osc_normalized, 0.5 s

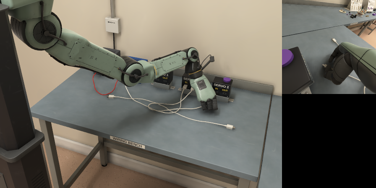R 710 -349 12, 36 -13 -92, -70 -70 -17, 5, tips 23 39 128, 24 74 130, 8 52 90, -13 48 80. Base. Camera -501 -726 861, 71 45 -54, 53 -85 0

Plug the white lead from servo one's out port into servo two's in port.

[0.031, 0.027, -0.015, 0.000, 0.000, 0.000, 0.90, -0.002, -0.002, 0.008, 0.000, 0.000, 0.000, 0.000, 0.000, 0.000, 0.000, 0.000, 0.000, 0.000, 0.000, 0.000]
